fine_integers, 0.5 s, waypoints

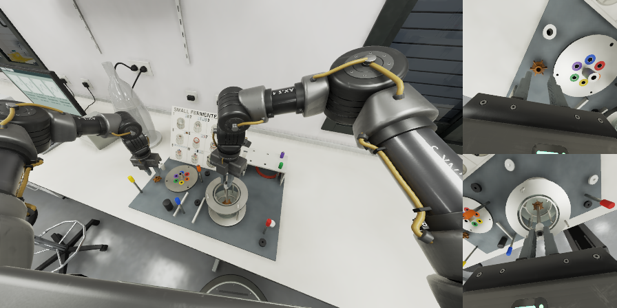R 441 58 217, -13 6 -99, -44 -90 0, 16. L 548 432 78, 0 0 -100, 6 -100 0, 34. Base. Camera 130 9 683, 69 7 -72, 10 -99 0
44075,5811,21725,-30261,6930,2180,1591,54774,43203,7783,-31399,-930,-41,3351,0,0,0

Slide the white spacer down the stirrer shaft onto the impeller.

44011,5756,20201,-30262,6931,2178,31,54772,43202,7774,-31398,-927,-38,3351,0,0,-3
